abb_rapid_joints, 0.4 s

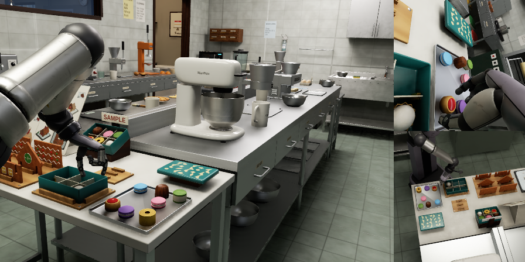R joints 126 25 32 98 98 82 -54, 485 -220 85, -21 -8 -98, 26 -97 2, 25, tips 13 13 105, 13 65 105, 5 36 61, -8 34 54. Torso joints 790. Base. Camera -407 -485 441, 97 -2 -25, -1 -100 4
MoveAbsJ [126.3,24.5,31.6,98.3,97.9,82.3,-54.2], vmax, fine, tool0;
g_MoveTo 25.2;
Set_thumb [12.9,13.0,104.6];
Set_index [12.7,65.1,105.4];
Set_middle [5.2,36.5,61.3];
Set_ring [-8.4,33.7,54.3];
Set_torso [789.9];
Set_base [0.0,0.0,0.0];

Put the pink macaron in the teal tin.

MoveAbsJ [153.3,55.1,4.1,122.9,61.3,65.2,-39.5], vmax, fine, tool0;
Set_thumb [13.0,12.8,104.6];
Set_index [12.7,64.9,105.4];
Set_middle [5.2,36.5,61.8];
Set_ring [-8.4,33.8,55.0];
Set_base [-0.1,0.0,0.0];
